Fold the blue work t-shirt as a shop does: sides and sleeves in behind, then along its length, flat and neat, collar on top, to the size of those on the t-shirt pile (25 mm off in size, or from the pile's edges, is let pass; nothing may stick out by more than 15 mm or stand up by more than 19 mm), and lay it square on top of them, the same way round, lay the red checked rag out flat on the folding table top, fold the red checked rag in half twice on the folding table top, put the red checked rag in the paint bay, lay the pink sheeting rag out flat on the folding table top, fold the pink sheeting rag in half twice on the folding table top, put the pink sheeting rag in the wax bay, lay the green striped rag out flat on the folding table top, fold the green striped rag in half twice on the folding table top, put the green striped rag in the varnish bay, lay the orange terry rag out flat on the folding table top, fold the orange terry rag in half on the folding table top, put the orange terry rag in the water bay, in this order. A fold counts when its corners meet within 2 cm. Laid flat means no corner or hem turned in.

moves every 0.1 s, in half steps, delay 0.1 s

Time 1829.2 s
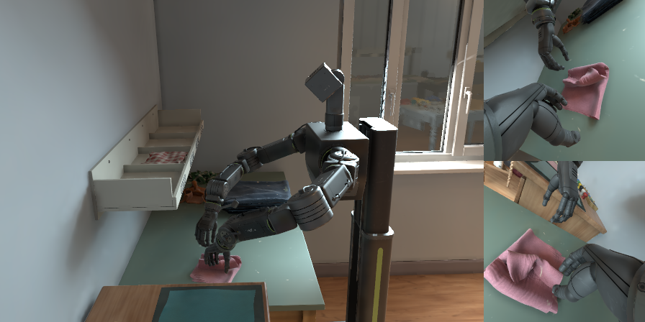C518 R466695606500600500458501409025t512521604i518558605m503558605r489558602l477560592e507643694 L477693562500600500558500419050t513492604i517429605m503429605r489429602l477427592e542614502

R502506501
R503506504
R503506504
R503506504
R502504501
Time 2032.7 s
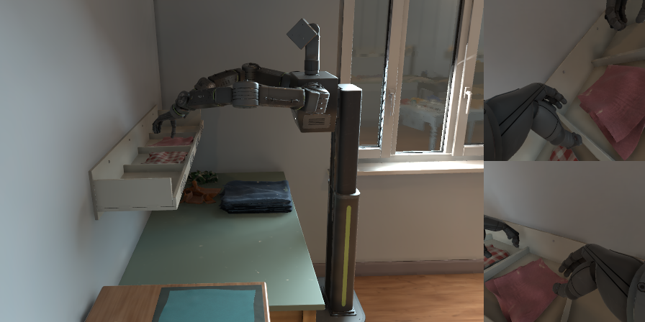C518 R427602745490584446402484493018t513524605i518554605m504555606r490554603l477556591e512562819 L415610694479597511586524455052t513493605i518428606m504430605r490429602l477432592e503562631

R508498493526478497500t500505500i500495500m500494500r500494500l500496500 L489500508508522515500t500497500i500503500m500504500r500504500
R509498491528478497500t500505500i500495500m500494500r500494500l500496500 L487500509508522515500t500501500m499500500
R507498490528478497500t500505500i500495500m500494500r500494500l500496500 L487500509508522515500t500497500i500503500m499500500
R505498489529478496500t500505500i500494500m500494500r500495499l500496500 L487500509508522515500t500499500m500501500
R504500486529476496500t500506500i500494500m500495500l500495500 L488502512508522515500t500497500
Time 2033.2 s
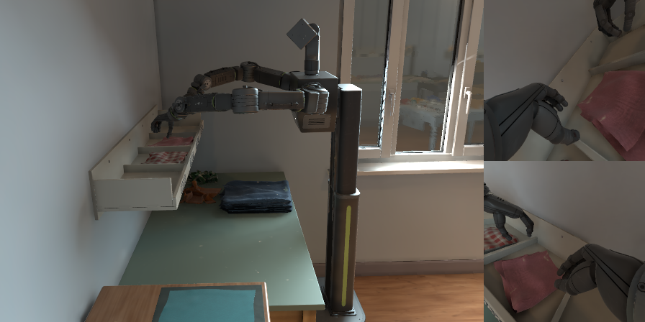C518 R429603744499592462404489475003t513531605i518547606m504546606r490544603l476549591e509560814 L412610696472594520575535444044t513489605i518433606m503432605r490434602l477432592e503569631

R504502486529476496500t500503499i500498499m500499499l501495500 L487504514508522515500t500496500i500502500m500503500
R506504483528476497500t500506498i499496499m500498499 L483504517508522515500t500499500i500501500m500501500
R505504480528478497500m500498499 L482506520508522515500
R506508474526480497500t500506499i500497499e477488454 L477506525507520514500
R504512467523482498500e475490449 L473508529507518514500
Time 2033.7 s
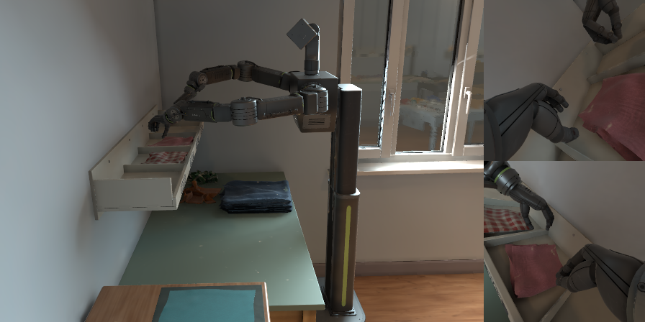C518 R429604741507598483410499457000t512535605i517542606m504542605r490542602l477543591e505558807 L407611700466589531560546435040t513487605i518435606m503435605r490434602l477432592e501580635

R503518461516488499500 L470516530505514509500
R500522458509492500500t501504499i500498499 L472524531
R496526456i500499500 L478532529
R493528457 L484536525
R492528461 L488536521
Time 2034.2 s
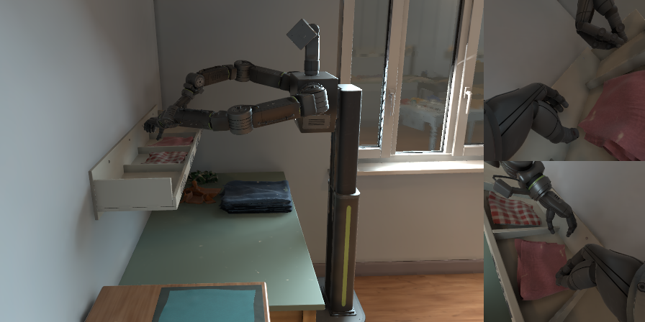C518 R428609732509599491413503452000t512535605i518543606m504542605r490542602l477543591e501559798 L401616707465587535554549432040t513487605i518435606m503435605r490434602l477432592e498588648

R493524464 L491532515
R496518471i499498499 L495526511
R499514479 L499518506
hold
R503502495 L505502503
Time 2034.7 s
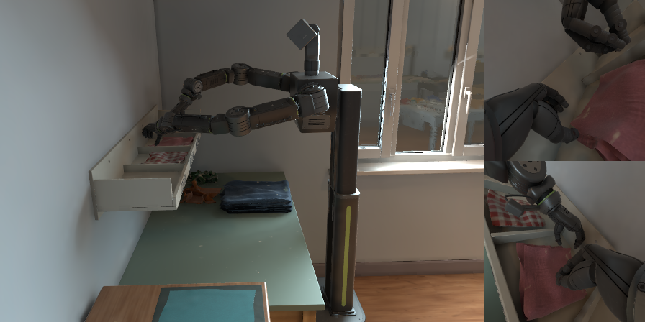C518 R427613727509599491413503452000t512535605i517542605m504542605r490542602l477543591e498561793 L399621709465587535554549432040t513487605i518435606m503435605r490434602l477432592e497590654

hold
hold
hold
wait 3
R504498502 L507496499
hold
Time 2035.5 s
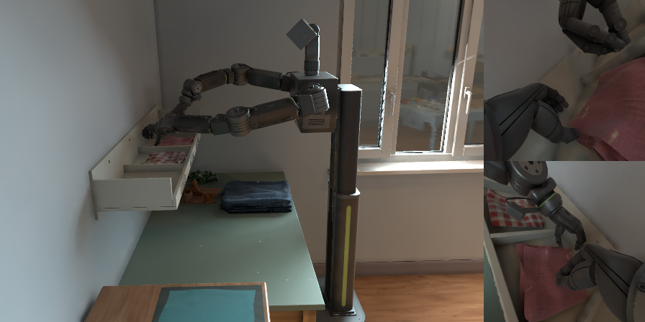C518 R427613727509599491413503452000t512534605i517542605m504542605r490542602l477543591e498561793 L399622709465587535554549432040t513487605i518435606m503435605r490434602l477432592e497590654

hold
L506496501
hold
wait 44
R501500498499500502500
R502500496496498505500 L507500499
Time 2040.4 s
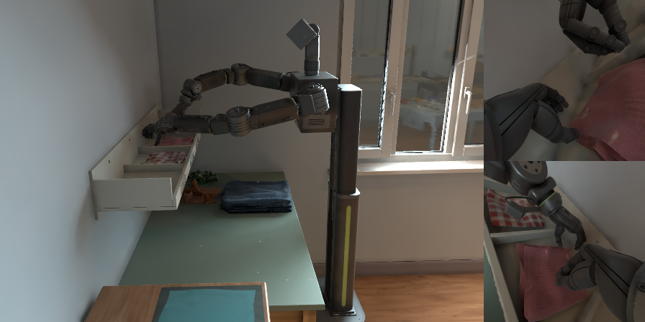C518 R427613727508599491413503452000t512535605i517542605m504542605r490542602l477543591e498561793 L399621709465587535554549432040t513487605i518435606m503435605r490434602l477432592e497590654

R500504491490496507500
R500506487484494510500
R500508482481492513500 L504500500
R499510478477492516500e502526514 L504502500
R498510475476492518500
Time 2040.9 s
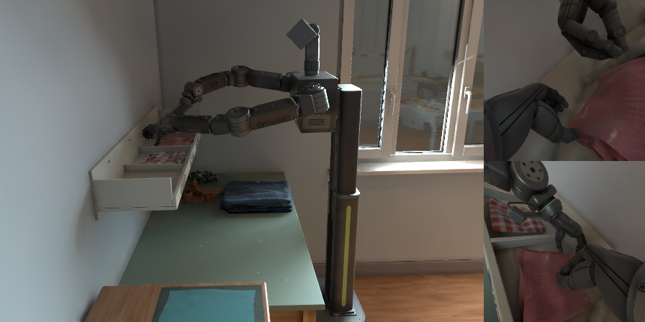C518 R426614724502598481415492448000t512535605i517542605m504542605r490542602l477543591e499565796 L399622709465587535554549432040t513487605i518435606m503435605r490434602l477432592e497590654

R499512473474490519500 L506502501
R497510474474490519500
R497512474474490519500 L506502501
R497512474474490519500 L506502501
R497512474474490519500
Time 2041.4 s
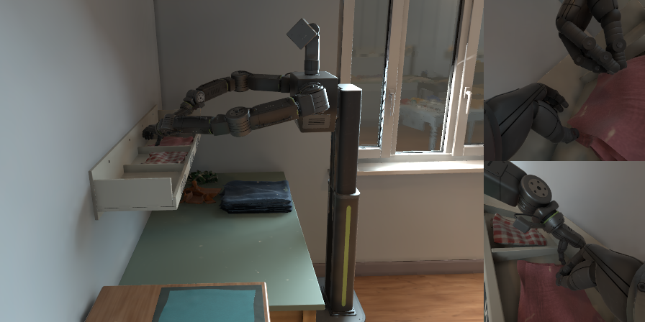C518 R424617718492593463421471446000t512535605i517542605m504542605r490542602l477543591e499572798 L399623709465587535554549432040t513487605i518435606m503435605r490434602l477432592e497591655

R498510475475490517500 L507502499
R499508479477492516500
R499506484483496512500
R501504489489498510500
R503502493493498506500
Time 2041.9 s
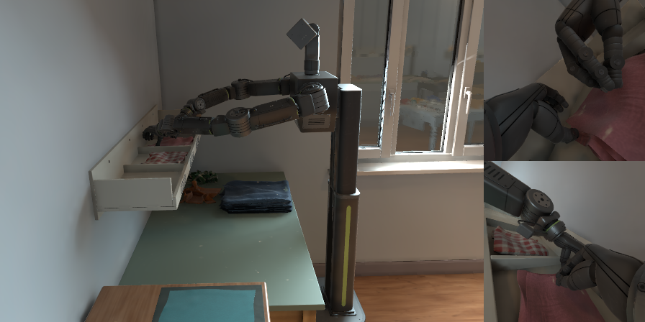C518 R423619713485585449428456447000t512535605i517542605m504542605r490542602l477543591e499582799 L399624709465587535554549432040t513487605i518435606m503435605r490434602l477432592e497591655

R504500495
L504498500
hold
hold
L507498499
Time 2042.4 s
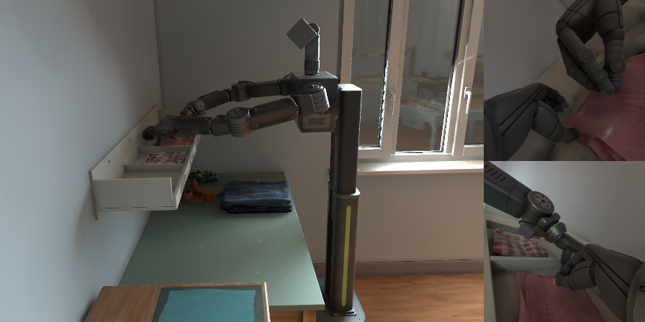C518 R422619713485584448428455447000t512535605i517542605m504542605r490542602l477543591e500584798 L399624709465587535554549432040t513487605i518435606m503435605r490434602l477432592e497591655

hold
hold
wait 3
R505496498
hold
hold
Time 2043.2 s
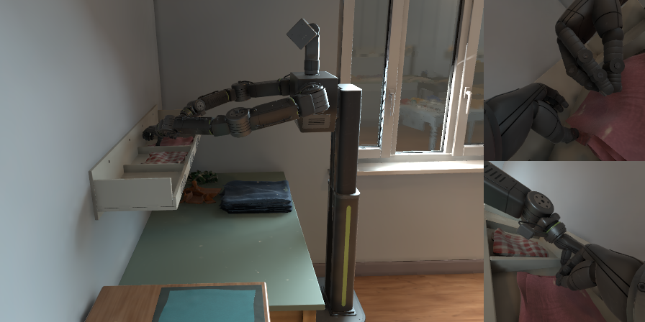C518 R423619713485584448428455447000t512535605i517542605m504542605r490542602l477543591e500583798 L399624709465587535554549432040t513487605i518435606m503435605r490434602l477432592e497591655

R505498498
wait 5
L505502498
L505504498
L506506501
L506506501
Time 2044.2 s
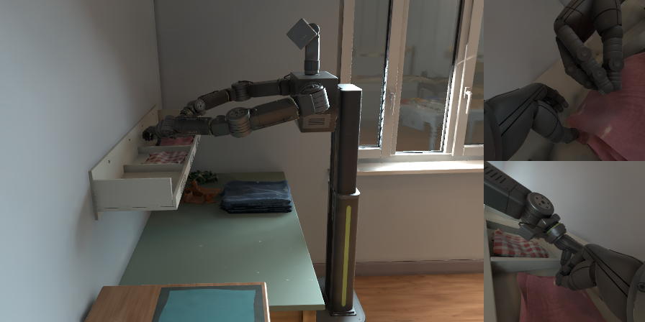C518 R423619712485584448428455447000t512535605i517542605m504542605r490542602l477543591e500583798 L399624709465587535554549432040t513487605i518435606m503435605r490434602l477432592e497592656

L506508501
hold
L504504500
L504504500t501503500
Lt501504500
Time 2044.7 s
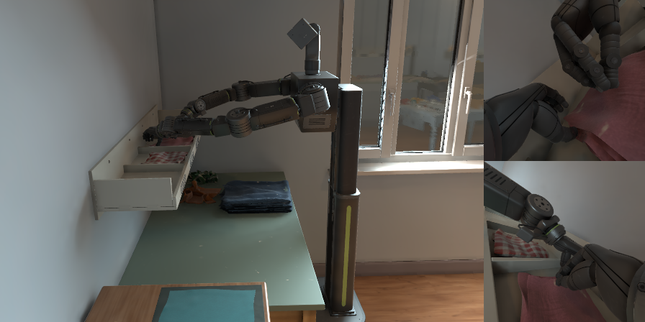C518 R423619712485584448428454447000t512535605i517542605m504542605r490542602l477543591e500583798 L399625709465587535554549432037t512484604i518435606m503435605r490434602l477432592e497592656

hold
Lt501505500
L504504500t501506500
hold
Lt501507501
hold
Lt501507501
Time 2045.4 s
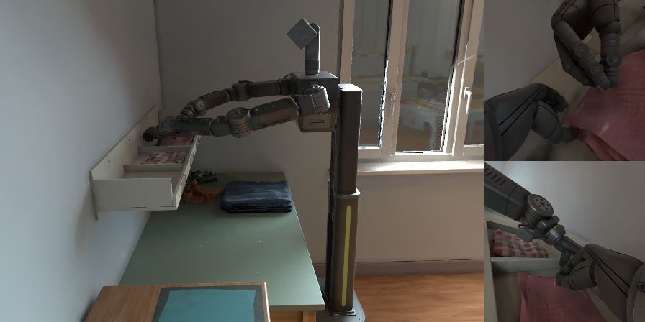C518 R423619713485584448428454447000t512535605i517542605m504542605r490542602l477543591e500583798 L399625709465587535554549432038t513485604i518435606m503435605r490434602l477432592e497592656

Lt501508501
hold
Lt501509501
hold
Lt501510501
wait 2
Lt501511500
R504500497
R503500495 L504504500
R502502490 Lt501511500
R504502486 Lt501511500
R505504485 Lt501511500
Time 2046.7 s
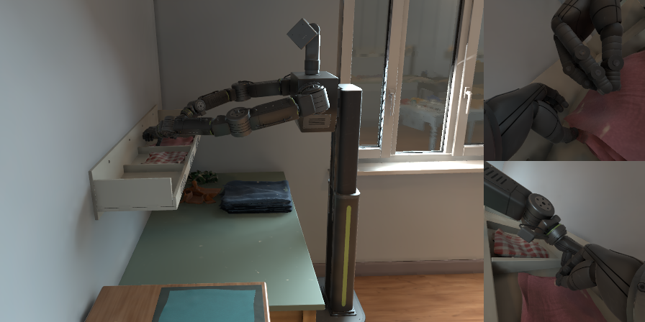C518 R423619711485584448428455447000t512535605i517542605m504542605r490542602l477543591e499583797 L399625709465587535554549432039t512486604i518435606m503435605r490434602l477432592e497592656

R502504486499500502500 Lt501511500
R502506486 L507504499
R502506486 Lt501511500
R502506486
R502506486
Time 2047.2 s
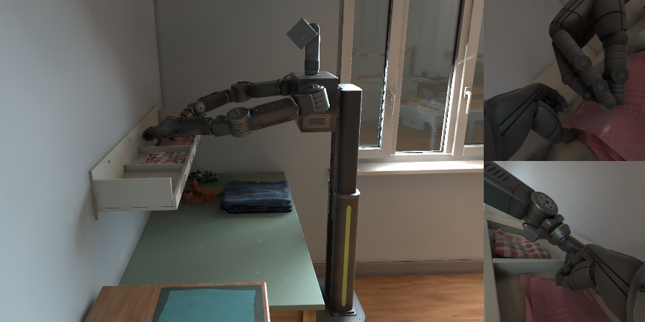C518 R423620709484584448429454447000t512535605i517542605m504542605r490542602l477543591e499584795 L399625709465587535554549432040t512487604i518435606m503435605r490434602l477432592e497592656

R504506486
R504506486
R504506486
R504506486
R504506486 Lt502511501
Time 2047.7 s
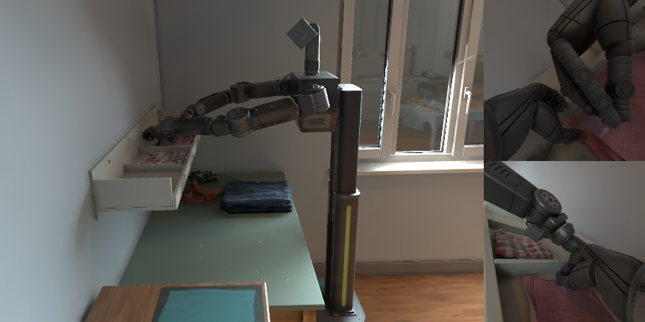C518 R423622706484584448429454447000t512535605i517542605m504542605r490542602l477543591e498585793 L399625709465587535554549432040t512487604i518435606m503435605r490434602l477432592e497592656

R504508486e494502484
R503508488e497502488
R501508487e496504485
R501508487
R503510488 L505504498
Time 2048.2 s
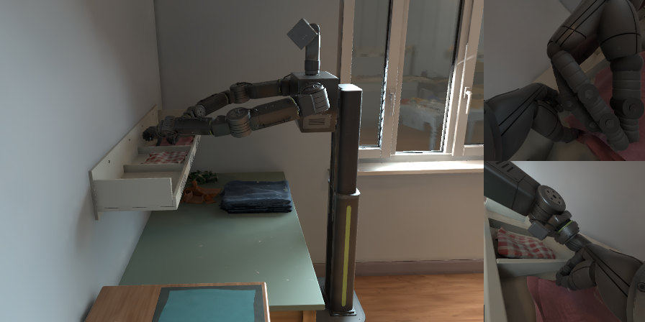C518 R423624704484584448429454447000t512535605i517542605m504542605r490542602l477543591e497585791 L399624709465587535554549432040t512487605i518435606m503435605r490434602l477432592e497592656

R505512489
R506512492 Lt502511499
R505510494
R505506494
R504504495
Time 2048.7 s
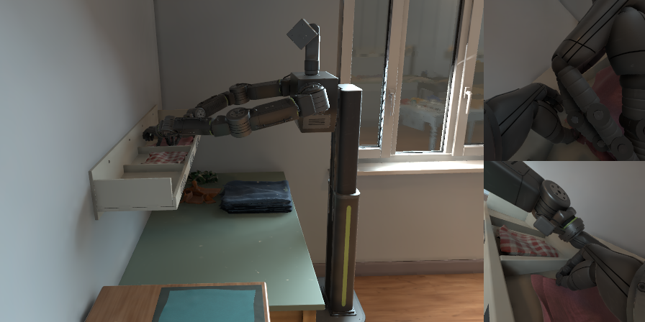C518 R423626702484584448429454447000t512535605i517542605m504542605r490542602l477543591e497586790 L399624709465587535554549432041t513488604i518435606m503435605r490434602l477432592e497592656

Rt501507498i500497499m500497500r500496500l500496500
Lt501509500
Lt501508500
Rt501507498i500496499
hold
Lt501507500
Rt501507498
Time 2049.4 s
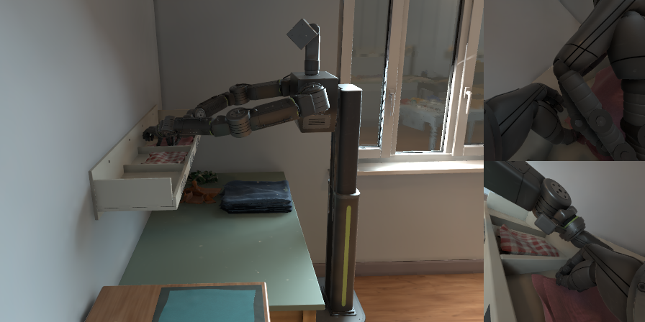C518 R423627702484584448429454447000t512536605i518543606m503541606r490538602l477539591e497586789 L399625709465587535554549432041t513488604i518435606m503435605r490434602l477432592e497592656

R505500498
hold
R505502498 Lt501507501
hold
R504502500 Lt501506501
R503502499
L504504500
R504502500
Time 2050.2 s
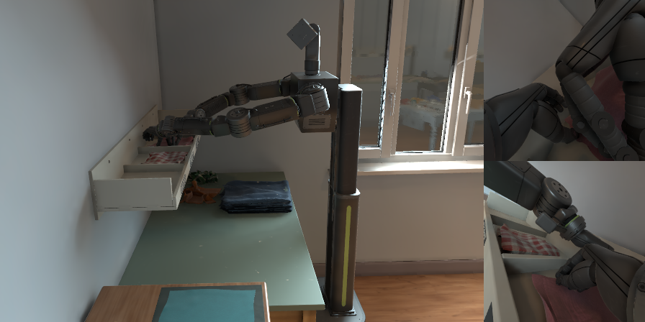C518 R423627702484584448429454447000t512536605i518543606m503541606r490538602l477539591e497586789 L399624709465587535554549432040t513487605i518435606m503435605r490434602l477432592e497592656

R504502500
hold
Lt500506500
hold
Lt500506499
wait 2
L504504500
hold
R505500498 Lt500505501
L504504500
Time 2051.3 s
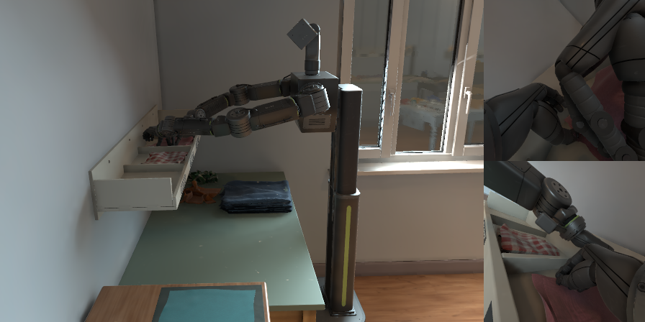C518 R423627702484584448429454447000t512536605i518543606m503541606r490539602l477539591e497586789 L399625709465587535554549432040t513488604i518435606m503435605r490434602l477432592e497592656

R508500497
R511500496 L504506500t501505501
R513500495
R513502495 L504504500t501505500
R514500493r500499500
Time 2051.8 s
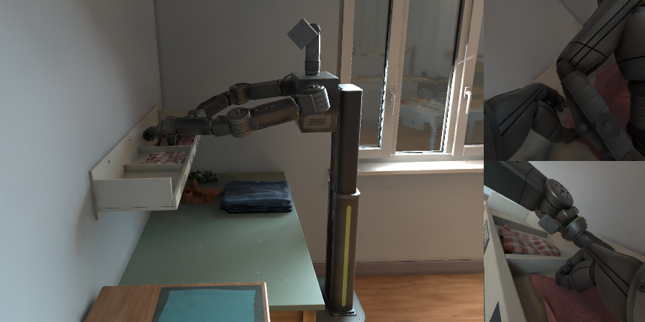C518 R424627701484584448429454447000t512536605i518543606m503541606r490539602l477539591e497585789 L399625709465587535554549432040t513487605i518435606m503435605r490434602l477432592e497592656

R516500494
R516500494
R518500495
R516502494 Lt500504501
R516500494
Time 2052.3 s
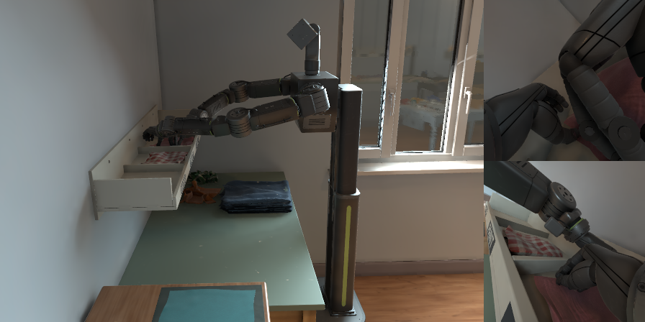C518 R427627700484584448429454447000t512536605i518543606m503541606r489539602l477539591e497582790 L399625709465587535554549432040t513487604i518435606m503435605r490434602l477432592e497592656

R513500495
R511500496
R508502497
hold
Lt500504500
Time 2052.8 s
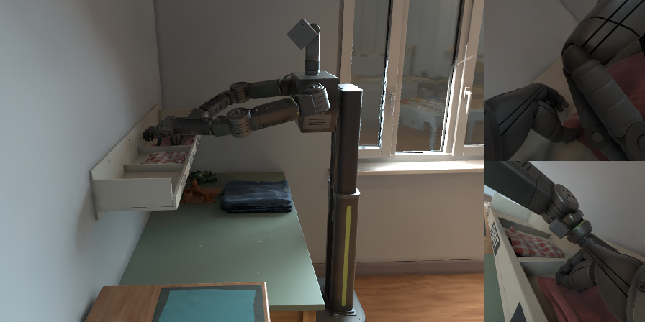C518 R428627700484584448429454447000t512536605i518543606m503541606r489539602l477539591e497584791 L399625709465587535554549432040t513487605i518435606m503435605r490434602l477432592e497592656

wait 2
R504496500
R504488500
R505478503
R504470506 Lt500504500
R503466517
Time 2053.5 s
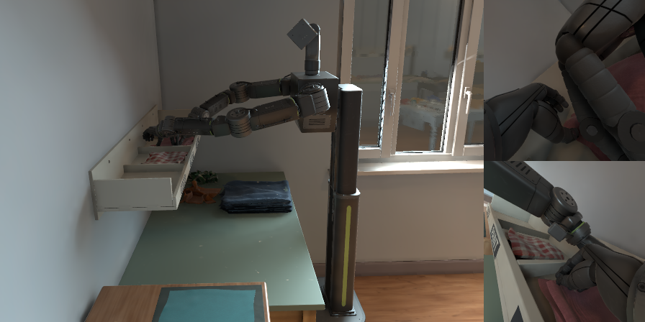C518 R428624700484584448429454447000t512536605i518543606m503541606r490538602l477539591e497583792 L399625709465587535554549432040t513487604i518435606m503435605r490434602l477432592e497592656

R504466529
R504468539
R504470544
R503474546t500501499i499499499m500501499r500504500l500504500
R503472546
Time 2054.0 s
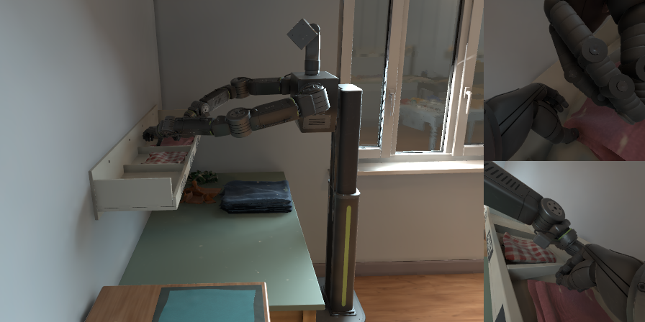C518 R427618709484584448429454447000t512535605i518543606m503541606r490540602l477541591e499578798 L399625709465587535554549432040t513487604i518435606m503435605r490434602l477432592e497592656

R501470545506500496500t500503499i499498499 L504506500
R502468543514502493500t501506498i500496499m500499499
R502470538522502490500t501507498 L504504500
R501472536527504490500e500450500
R500478529527504489500t501505499m500499500
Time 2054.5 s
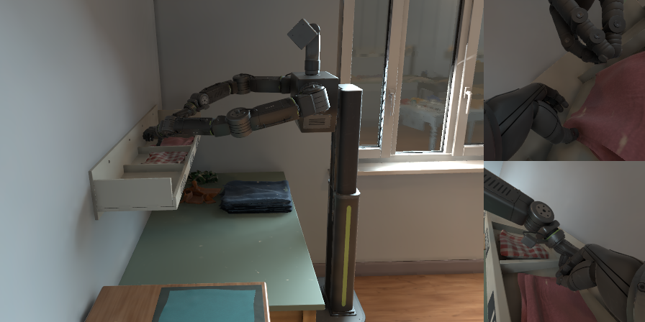C518 R427612717487589457426462444000t512536604i518543606m503542605r490542602l477543591e501573802 L399625709465587535554549432040t512487604i518435606m503435605r490434602l477432592e497592656

R499480522527504490500t501504499
R500486515521502492500i499497499
R499490511515502496500t501503499
R501494507
L504506500
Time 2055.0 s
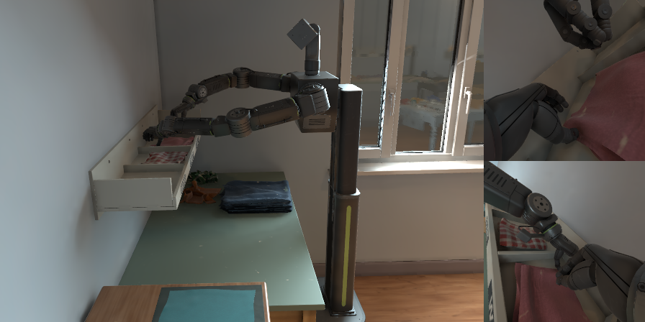C518 R427610721491595470424474441000t512536605i518543606m503542605r490542602l477543591e500566801 L399625709465587535554549432040t513487604i518435606m503435605r490434602l477432592e497592656

R502498501
R502498501501500498500 L504504500
hold
hold
hold
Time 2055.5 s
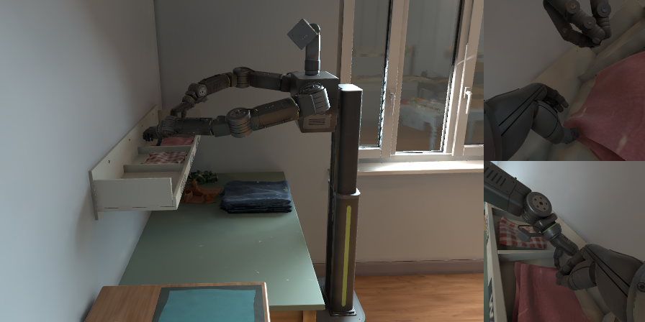C518 R427610721492595470423475441000t512536605i518543606m503542605r490542602l477543591e500566801 L399625709465587535554549432039t513487604i518435606m503435605r490434602l477432592e497592656

R503500499
hold
hold
hold
Lt501504501
hold
hold
hold
hold
hold
L504506502
Lt500505500
L504504502
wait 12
R502498505t501503499i500498499m500500499r500501500l500501500 L504502497
R501498512t501497500i500504500m500506500r500506501l499506501 L504496495
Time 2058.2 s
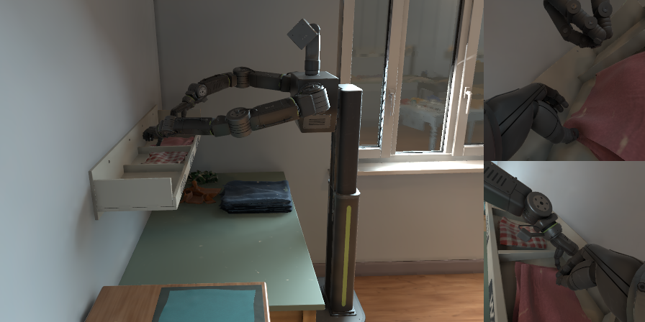C518 R427610721492595470423475441000t512536605i518543606m503542605r490542602l477543591e500566801 L399625709465587535554549432040t513487605i518435606m503435605r490434602l477432592e497592656

R501496521t500488500i500512500m500512500r500512501l500510501 L505488494
R502494529t500483500i500516501m500515501r500515500l499514500 L508478488t500504500
R505490537i500514500m500512500l499513500 L512466479
R508488539m500509500r500508499l500509500 L518458471t500498500
R511488543i500503499r500505500l501506500 L524458463t500497500
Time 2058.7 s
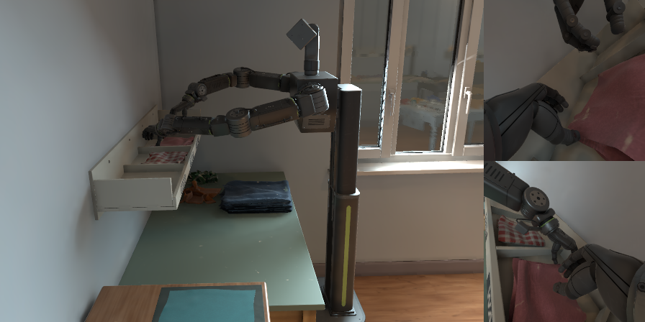C518 R427608727492595470423475441027t512520605i518560606m503558605r489558602l476560592e503567805 L400620706465587535554549432043t513491605i518435606m503435605r490434602l477432592e498590650

R512490541r500503500 L526462459t500497500
R512492541 L528466458t500498500
R511492538 L531470457498500499500
R513492535 L536472457
R513490533e513496519 L539476459497500496500e520478443
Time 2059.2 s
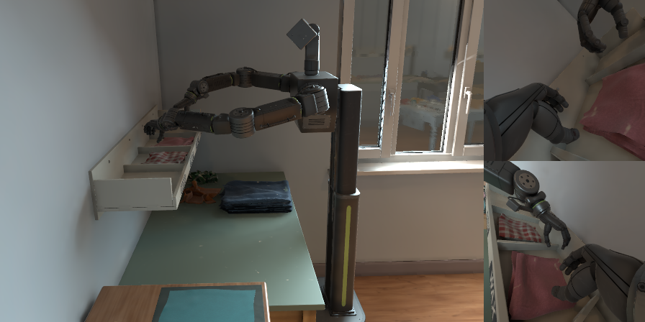C518 R428607736491595470423475441030t512518605i518561605m503561605r489561602l477563592e506567812 L405614698464587534555549432040t513488605i518435606m503435605r490434602l477432592e501588637

R512488530 L543478460495500496500
R511490527 L545480461494500493500
R511492523 L543484465494500495500
R509494519 L539490469494500495500
R507494514 L530494479495500496500
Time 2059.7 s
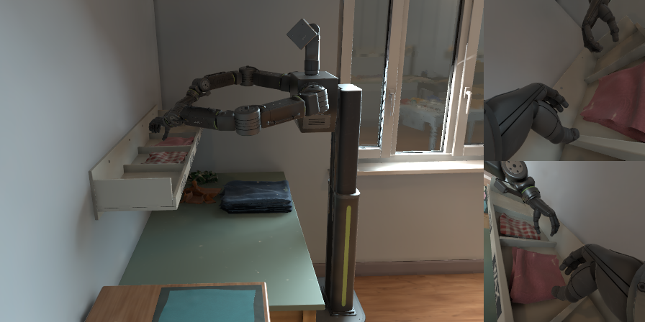C518 R430605741492595470423475441030t512518605i518561605m503561605r489561602l477563592e509566816 L412610691467589531556545431040t513488605i518435606m503435605r490434602l477432592e506583625

R505496509 L523496484
hold
hold
hold
hold
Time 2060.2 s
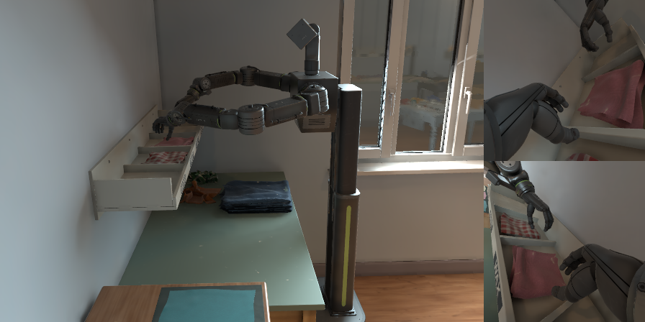C518 R430605742492595470423475441030t512518605i518561605m503561605r489561602l477563592e509566816 L416610688468590530557543430040t513488605i518435606m503435605r490434602l477432592e508582623

hold
hold
R502498501 L502500501
hold
R502500501
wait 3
B496501500
B484505500
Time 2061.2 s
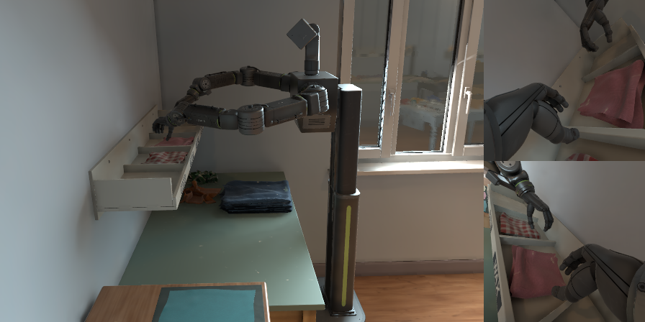C518 R430605742492595470423475441030t512518605i518561605m503561605r489561602l477563592e510567816 L415610688468590530557543430040t513488605i518435606m503435605r490434602l477432592e508582623

B470509500
B462511500
L519488493499500502500 B466510500
B479507500
hold
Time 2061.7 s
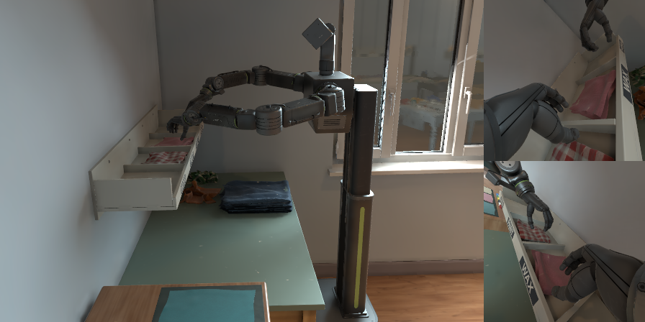C518 R450603737490595471424474441030t512518605i518561605m503561605r489561602l477563592e525567812 L435608682467590529556544430040t513488605i518435606m503435605r490434602l477432592e523582618

hold
hold
hold
hold
hold
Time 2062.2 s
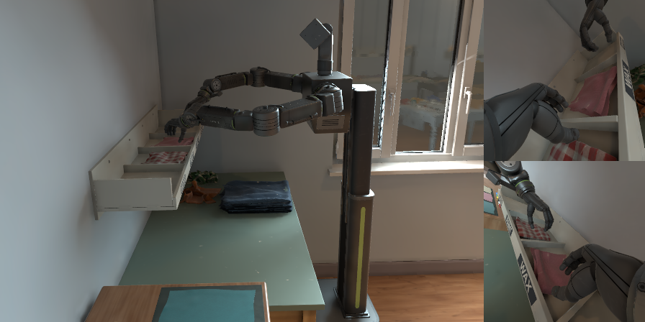C518 R446605738492595470423475441030t512518605i518561605m503561605r489561602l477563592e525567812 L431610684468590529557543430040t513488605i518435606m503435605r490434602l477432592e523582618

hold
hold
hold
hold
hold
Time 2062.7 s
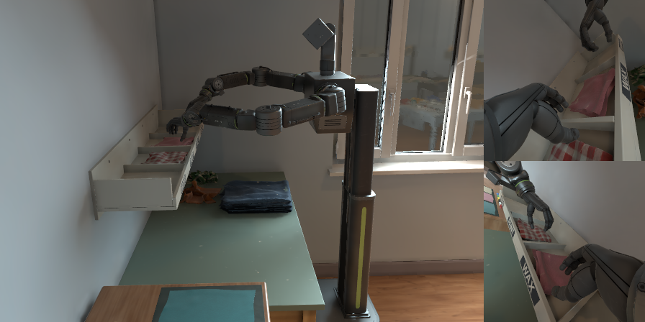C518 R445605738492595470423475441030t512518605i518561605m503561605r489561602l477563592e525567812 L430611684469590529557542430040t513488605i518435606m503435605r490434602l477432592e523582618

hold
hold
R506500501500504500500 L509496500500498500500
R509502504503508499500 L515496500500494500500
R517500510504514500500 L526492501501488498500
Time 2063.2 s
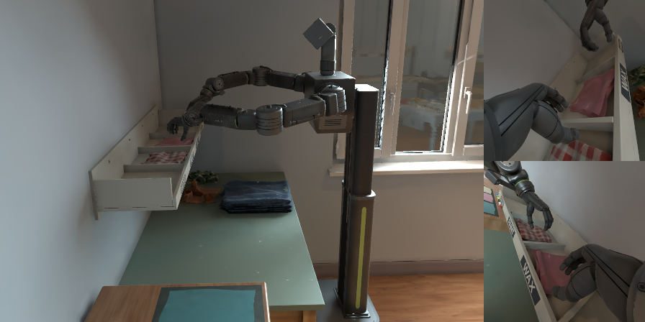C518 R446605738491595471422475442030t512518605i518561605m503561605r489561602l477563592e526566812 L432610683468590529558543430040t513488605i518435606m503435605r490434602l477432592e524581617

R528496515506518501500 L540488499501484498500
R538496522509524500500 L553484500503480499500
R543496527510528498500 L562484500503478499500
R543498531510532498500 L565486502503476499500
R542498533510534498500 L563490503504476497500
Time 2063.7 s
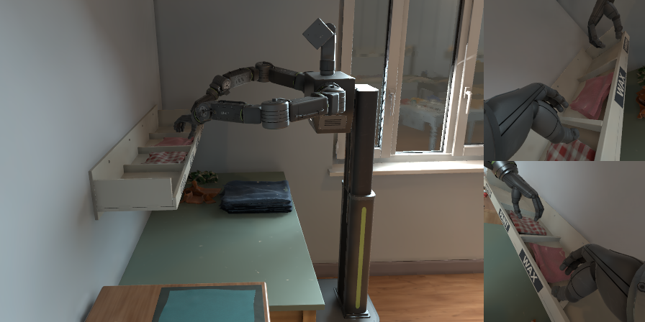C518 R453605743487597478413478455030t512518605i518561605m503561605r489561602l477563592e531561817 L441607683465590525567543440040t513488605i518435606m503435605r490434602l477432592e529574610

R539500536509534500500 L561494502504476497500e523496473
R537502539509534500500 L559496501504476497500
R538504542509534500500e524490520 L557496500503476499500
R540508543509536500500 L557498500503476499500
R537510544509536500500 L555500501503476499500
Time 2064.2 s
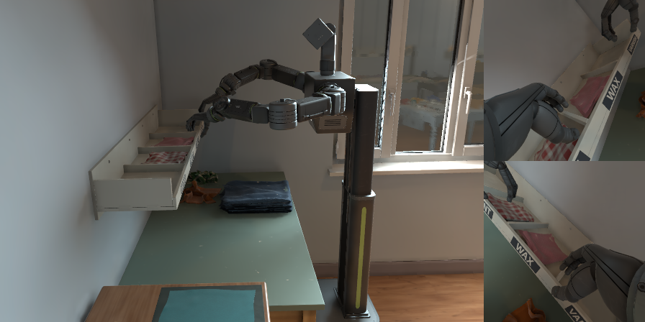C518 R460606751483598488405480476030t512518605i518561605m503561605r489561602l477563592e536559822 L453607683462590520577543453040t513488605i518435606m503435605r490434602l477432592e535575604

R536514546509536500500 L552502502502478496500
R534518551509534500500 L550502501501478498500
R534520555508534497500 L549500503501480498500
R531526561508534497500 L547502502503484499500
R531530565506536496500 L546504501501486498500
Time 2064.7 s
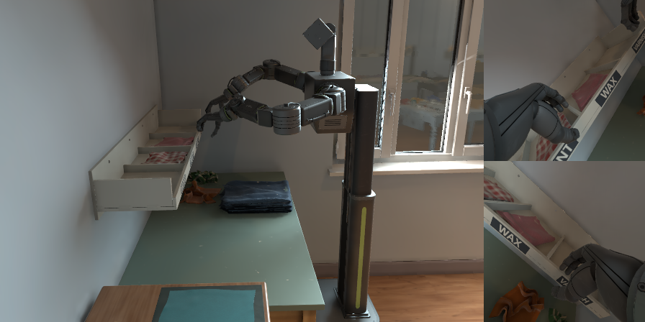C518 R466609762481598497402481500030t512518605i518561605m503561605r489561602l477563592e540560826 L463607683460590516584543466040t513488605i518435606m503435605r490434602l477432592e537578602

R528538573506534496500e524512520 L542508500
R524542575505534494500 L538508500
R521550578503532493500 L533512500500498500500
R519556577502528492500 L529516500
R516562574500526491500 L526522501
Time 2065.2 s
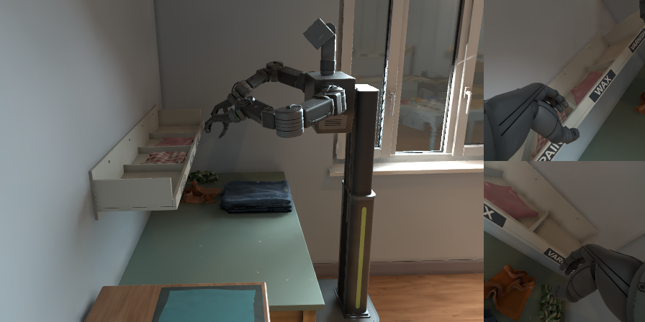C518 R471619778485599504404485522030t512518605i518561605m503561605r489561602l477563592e546564830 L470610683460591514585543470040t513488605i518435606m503435605r490434602l477432592e539580601

R514564570498524490500 L524526500
R510566569497522492500 L522528499
R507566565497518492500 L518528500
R503564559497516492500 L513526500e503508499
R503558550497512492500 L512524499
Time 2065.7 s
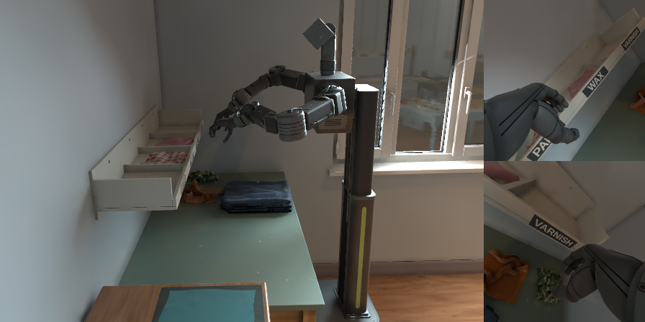C518 R473632792492600503407492537030t512518605i518561605m503561605r489561602l477563592e550570833 L474615684460591514585542470040t513488605i518435606m503435605r490434602l477432592e541583600

R502546538496510494500 L507518499
R503532528 L505512498
R503516517
R503506508500502500500
hold
